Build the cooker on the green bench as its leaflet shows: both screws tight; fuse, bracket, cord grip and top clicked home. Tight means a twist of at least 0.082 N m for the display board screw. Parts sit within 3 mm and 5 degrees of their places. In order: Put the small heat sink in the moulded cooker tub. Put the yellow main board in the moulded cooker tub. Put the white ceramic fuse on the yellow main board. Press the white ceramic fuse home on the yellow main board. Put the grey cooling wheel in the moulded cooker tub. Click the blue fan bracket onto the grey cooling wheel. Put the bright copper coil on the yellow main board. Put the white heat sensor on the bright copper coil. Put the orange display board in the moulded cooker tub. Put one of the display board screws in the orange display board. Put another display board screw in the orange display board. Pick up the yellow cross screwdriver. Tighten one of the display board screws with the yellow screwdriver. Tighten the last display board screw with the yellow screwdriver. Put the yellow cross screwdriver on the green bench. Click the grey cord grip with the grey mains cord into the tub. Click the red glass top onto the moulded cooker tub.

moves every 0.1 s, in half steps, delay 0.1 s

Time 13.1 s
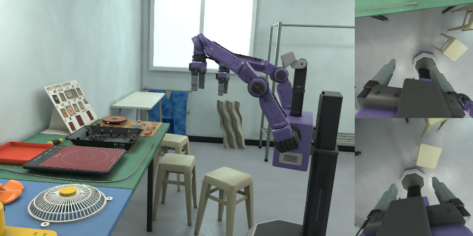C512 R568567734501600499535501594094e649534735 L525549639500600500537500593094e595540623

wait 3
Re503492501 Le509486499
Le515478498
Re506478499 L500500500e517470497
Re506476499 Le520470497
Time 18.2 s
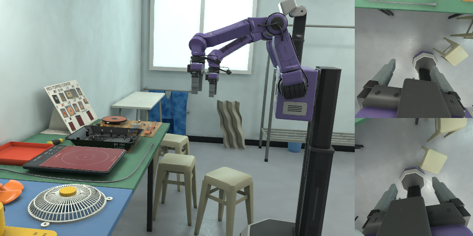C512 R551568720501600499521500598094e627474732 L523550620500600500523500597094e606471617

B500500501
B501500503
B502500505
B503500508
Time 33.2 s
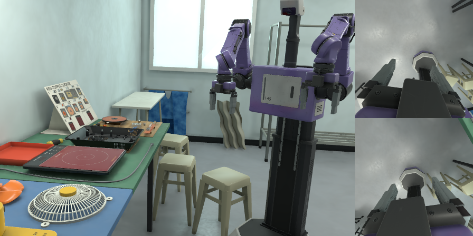C512 R552567601501600500424501565094e578474672 L626549528500600500426500567094e668471597

B500500510
B500500508
B499500505
B500500503
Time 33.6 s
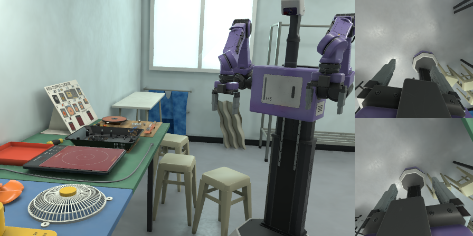C512 R554567599501600500423501563094e578474670 L630549527500600500424500565094e671471598

B500500505
B499500518
R502500499 B498500535
L506500499 B497500551
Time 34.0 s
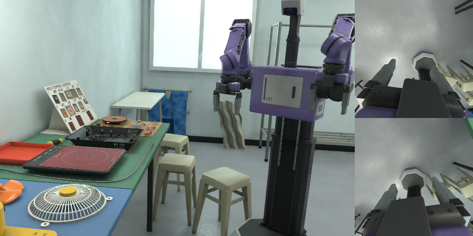C512 R556568597501600500421501562094e578474668 L633549527500600500423500563094e673471599

B497500560
B497500563
R502498499 B497500558
R498500501 B498500547
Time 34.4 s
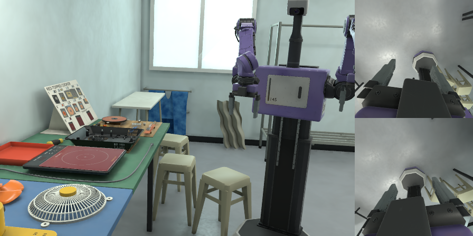C512 R574567581501600501411501545094e581474657 L663549527500600500412500548094e686471605

B499500530
hold
R494500501 L493500500 B503500497
B509500487
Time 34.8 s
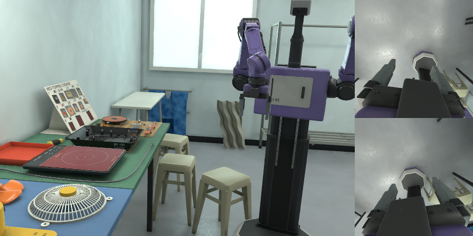C512 R581567576501600501408500539094e584474651 L674549529500600500409500541094e693471609

L494500499 B516500478
B523499469
L497502495 B529499462
L495502496 B535499456
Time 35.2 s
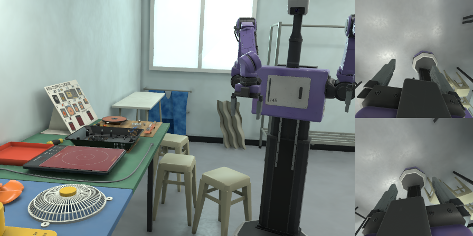C512 R570567575501600500411501545094e579474650 L660549521500600500412500547094e686471601

B540498449
B545497441
R496502500 L494500499 B549497437
B553497433
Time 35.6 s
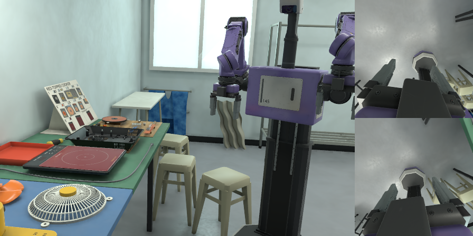C512 R547567573501600500419501559094e568474646 L626549506500600500421500561094e666471582

L496500500 B557496428
B560496423
R497500502 B562495421
B564495419
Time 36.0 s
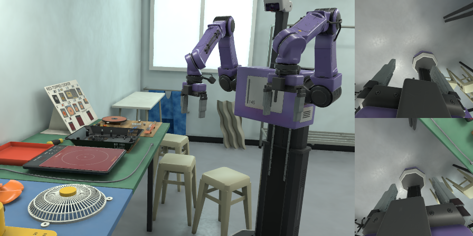C512 R519567576501600500432501573094e552474643 L583549495500600500434500575094e634471559

R498500504 B565495418
B565495418
B565495418
B564495419
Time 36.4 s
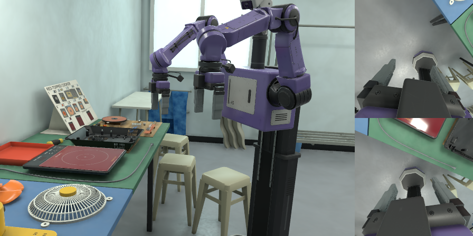C512 R480567590501600500455501589094e533474645 L519550494500600500457500590094e591471543

B562495421
B559495424
B556495429
B553496434
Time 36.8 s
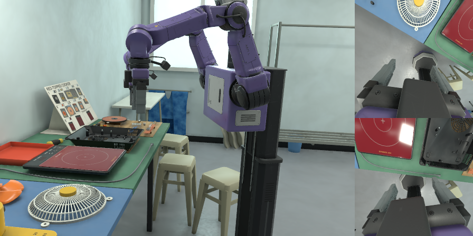C512 R451568610501600500478501597094e515474651 L466550507500600500480500598094e548471538

B549496440
B545497445
B540497452
L504498500 B534498459
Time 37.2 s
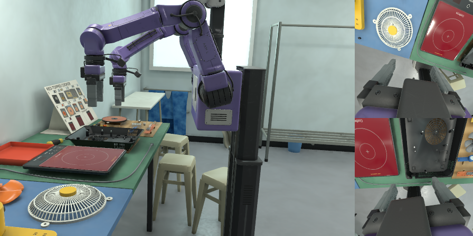C512 R434568628501600499494501600094e503474658 L432550524500600500496500600094e513471542

B528498465
R503498498 B522498474
L505498497 B515499482
R502498496 B508499491
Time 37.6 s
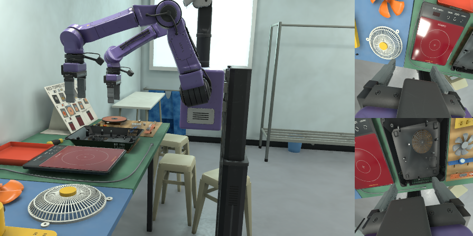C512 R423568642501600499506501600094e496474664 L409549539500600500508500600094e493471547

hold
L505498497
hold
hold
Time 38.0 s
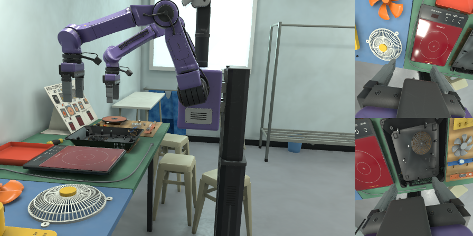C512 R422567643501600499507501600094e494474664 L408549539500600500509500600094e490471547

hold
hold
hold
hold
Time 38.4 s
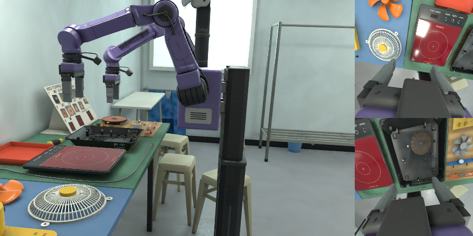C512 R422567643501600499507501600094e494474665 L408549540500600500509500600094e490471548

R504506521 L503504505500508500497 B500500500
R508516547500500500494 L503510512500516500492
R513530579 L504518518500528500500
R518540597500500500496 L506524525500536500495
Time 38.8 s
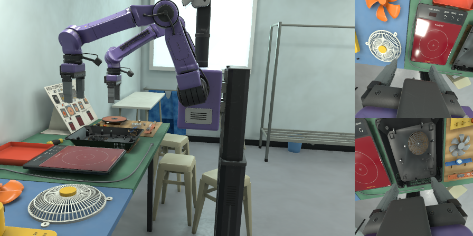C512 R423569648501600499507501600088e495474666 L408551541500600500516500599086e490471547

R519546611 L508528528500542500500
R520546617500500500496 L509528530500544500494
R520546617 L508528528500544500500
R520546617500502500496 L508528528500544500495
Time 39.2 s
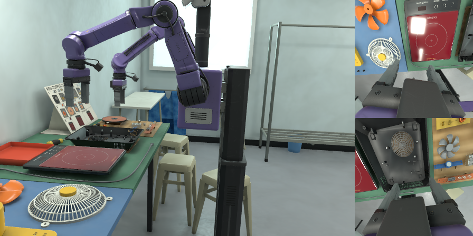C512 R427577668501600499507501600080e495473675 L410556546500600500541500591075e490471546

R522548616 L508528528500544500500
R521548614502500499497 L508528528500544500495
R523548613503500501500 L509528525500544500500
R520548612503500501496 L509528525500544500494
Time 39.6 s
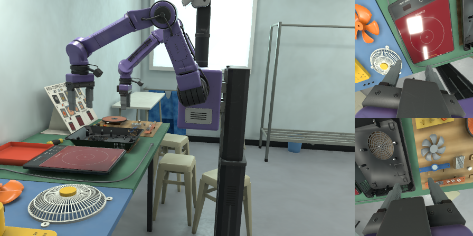C512 R431586689501600498507501600073e495475686 L411561552500600500564500577065e489472544

R517546612 L507526526500544500500
R516546613500500500496 L508528528500544500495
R516544613 L509528530500544500500
R518542613500502500496 L512530530502544499495
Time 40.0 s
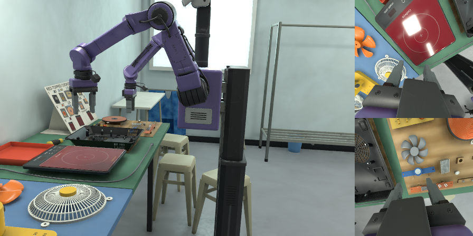C512 R434593707501600499507501600065e493479697 L412565556500600499581500559054e487472541

R518542613503502501500 L511528529502544499500
R517544612e502542564 L509528530501544502494
R514548599e499544559 L508528528501544502500
R512552580 L507532526500542500497
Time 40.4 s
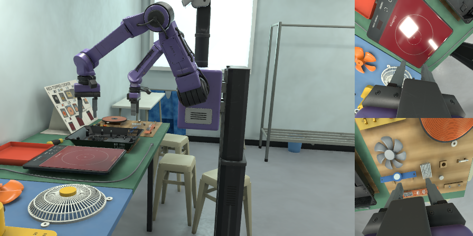C512 R437602727501600499508501600061e493486709 L414570562500600500594500534043e485474539

R505554551 L505540523500536500500
R502554527500500500503 L504550514500528500500
R499542510 L503550508500518500500
R499528503500500500494 L502540503
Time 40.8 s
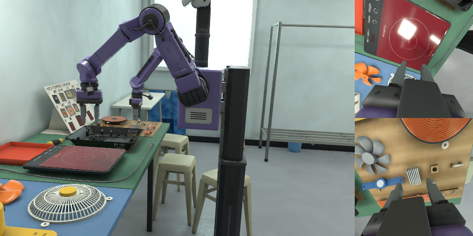C512 R439613738501600498508502600064e491494716 L416579566500600500600500509040e481476538

R497514499 L501524502
hold
hold
hold
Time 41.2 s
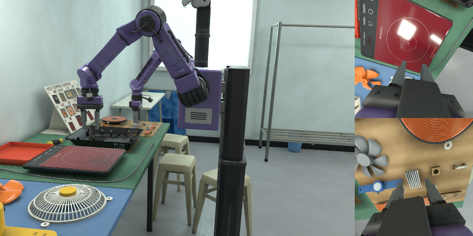C512 R439615738501600499508501600058e490496717 L416583567500600500600500507040e478478539

hold
L500500500
R500502500501496502492
R497506502503490501500
R497516502502488499490
R494526501500490500500
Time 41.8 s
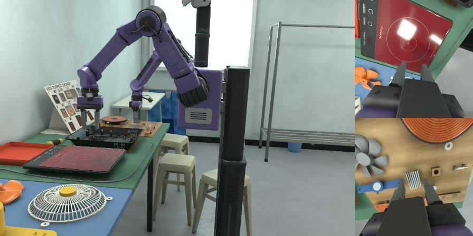C512 R439616738501600499505501600050e489497717 L416583567500600500600500507040e478478539

R497532499500494500500
R497528499
R500520500
hold
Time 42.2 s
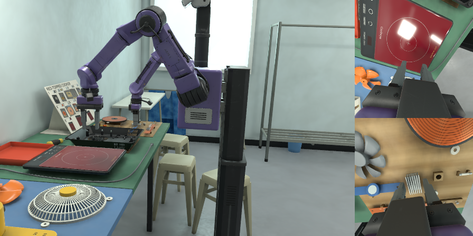C512 R438621739501600499501501600048e487500718 L416583567500600500600500507040e478478539

hold
hold
R502500499500500500460
R500500500500500500460
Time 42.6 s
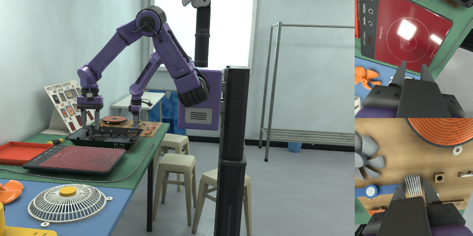C512 R438622739501600500501500600048e487501719 L416583567500600500600500507040e478478539

R500500500500500500466
hold
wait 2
R501476497
R500450496
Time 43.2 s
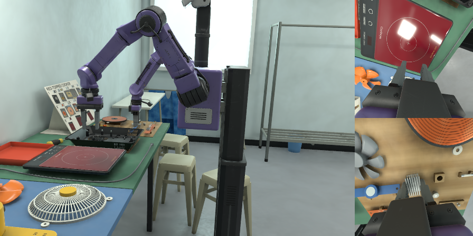C512 R438622739501600500501500600033e487501719 L416583567500600500600500507040e478478539

R498428485
R495424470
R491436444
R485454422499502498500
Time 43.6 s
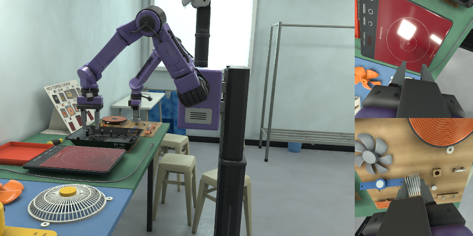C512 R438612736501600500501500600033e490494716 L416583567500600500600500507040e478478539

R483476400499504498500
R482492387
R483500381500504500500
R484500378e475484440
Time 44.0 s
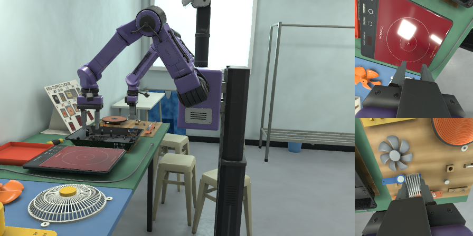C512 R435606720501600500502500600033e488487706 L416583567500600500600500507040e478478539

R485500380498504501500
R484500383498504501500
R484500383498504501500
R484500383500504500500
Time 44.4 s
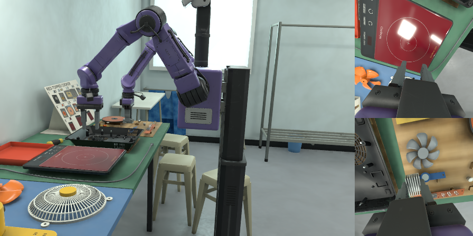C512 R431606698501600500505500600033e484485694 L416583567500600500600500507040e478477539

R486500389
R489502399498504501500
R490512419
R492524441
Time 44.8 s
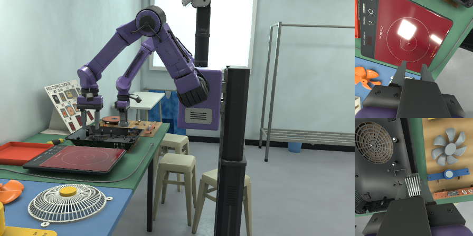C512 R429606678501600500507500600033e480484681 L416583567500600500600500507040e478477539

R493538466
R496544486
R501540497500500500500
R501526502
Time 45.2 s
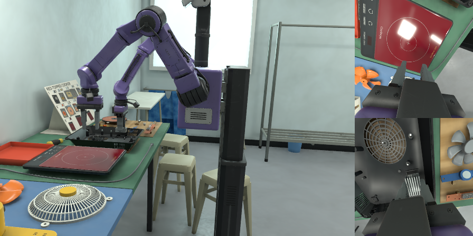C512 R427612670501600499508501600033e475488676 L416583567500600500600500507040e478477539

R501512502
R500504500
hold
hold
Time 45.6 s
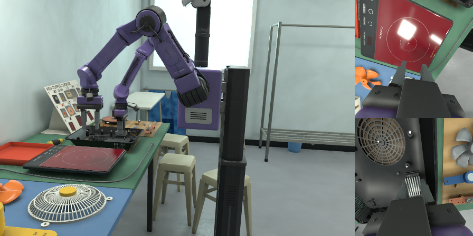C512 R427616670501600499508500600033e473490676 L416583567500600500600500507040e478477539

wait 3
R502500499496500498500
R503500498489500493500
R505500497483500492500
R503504498483500492500
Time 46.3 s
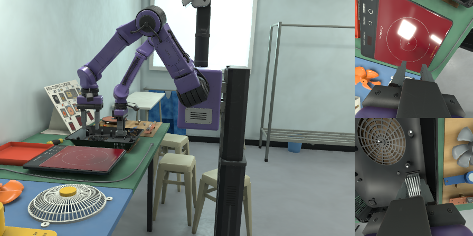C512 R428616670502600497508503600033e473490678 L416583567500600500600500507040e478477539

hold
R500504500495500496500
R500502500
R498502501
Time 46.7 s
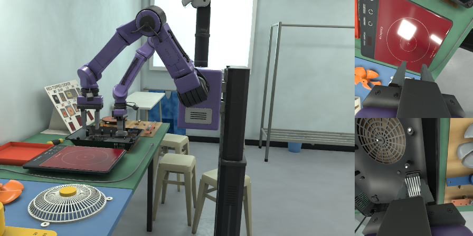C512 R428616670506599489508510599033e472492685 L416583567500600500600500507040e478477539

R498502504
R496502505501500502500
R498500504505500504500
R498500501509500506500
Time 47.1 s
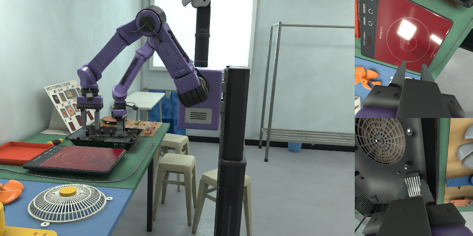C512 R428617670507599489508510599033e472493685 L416583567500600500600500507040e478477539

R501500497511500507500
R501502497513500506500
R502506499510500505500
R502508499507500503500
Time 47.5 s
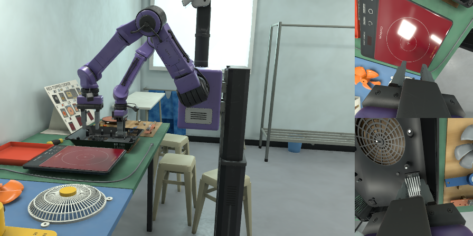C512 R428617670503600496508504600033e472491679 L416583567500600500600500507040e478477539

R502512499504500502500
hold
hold
R498500501499500498500
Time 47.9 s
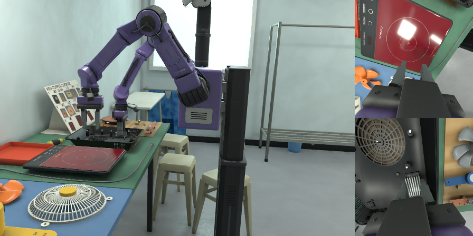C512 R428617670501600499508501600033e472491676 L416583567500600500600500507040e478477539

hold
hold
hold
R500500500
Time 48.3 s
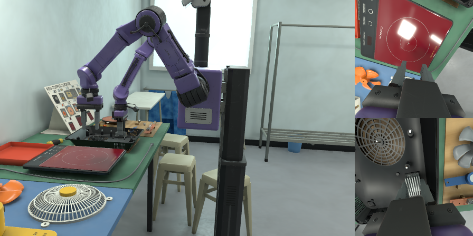C512 R427617670502600498508502600033e472491677 L416583567500600500600500507040e478478539

hold
R502498499497500499500
R503492498492500498500
R504490495488500496500
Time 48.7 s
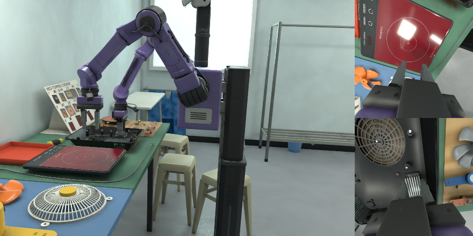C512 R428617670502600498508502600033e472491677 L416583567500600500600500507040e478477539

R503494498487500494500
R502500499489500493500
R500504500
R498506501
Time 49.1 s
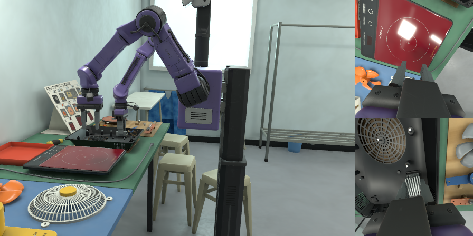C512 R428616670505599491508509599033e473492683 L416583567500600500600500507040e478477539

hold
R499502503
R498500504
R498500504503500501500
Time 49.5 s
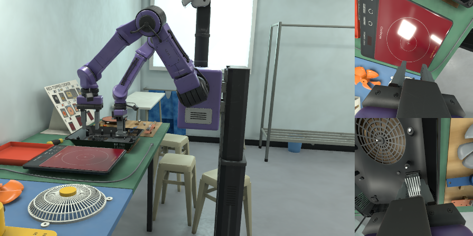C512 R428617670506599490508510599033e472493685 L416583567500600500600500507040e478477539

R497502502507500503500
R498502501510500505500
R499502498511500507500
R501504497511500507500
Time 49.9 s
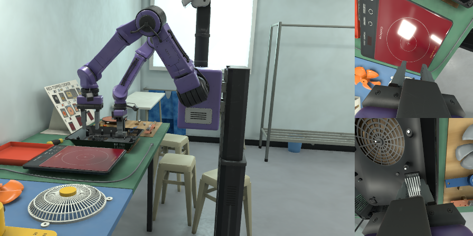C512 R427617670505600492508508599033e472492682 L416583567500600500600500507040e478477539

R502508499510500505500
R502510499
hold
hold
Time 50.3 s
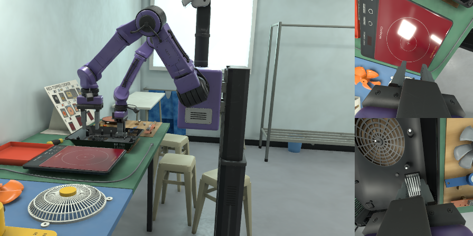C512 R428618670501600499508501600033e471492676 L416583567500600500600500507040e478477539

hold
R500500500
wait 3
R500500500500500500514
R500500500500500500509
hold
hold
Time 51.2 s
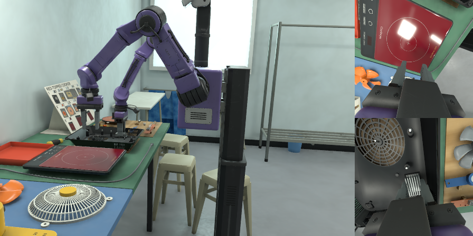C512 R428618670501600499508500600033e471491675 L416583567500600500600500507040e478477539

hold
hold
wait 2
R500478500
R500456500
